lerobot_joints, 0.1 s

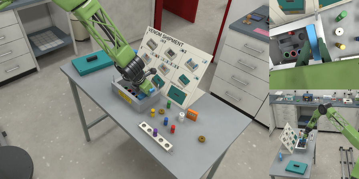R joints 15 59 90 54 18 91, 1011 -191 74, 38 16 -91, 40 -92 0, 27. Torso joints 816. Base. Camera 721 -900 818, 22 70 -68, 95 -31 -1
{"j1.pos": 15.0, "j2.pos": 59.3, "j3.pos": 90.3, "j4.pos": 54.4, "j5.pos": 18.2, "j6.pos": 91.1, "grip.pos": 26, "t1.pos": 815.6, "forward.pos": 0.0, "left.pos": 0.0, "turn_left.pos": 0.0}

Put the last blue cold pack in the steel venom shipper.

{"j1.pos": 15.0, "j2.pos": 58.9, "j3.pos": 90.4, "j4.pos": 53.6, "j5.pos": 18.4, "j6.pos": 91.8, "grip.pos": 26, "t1.pos": 815.7, "forward.pos": 0.1, "left.pos": -0.2, "turn_left.pos": 0.0}
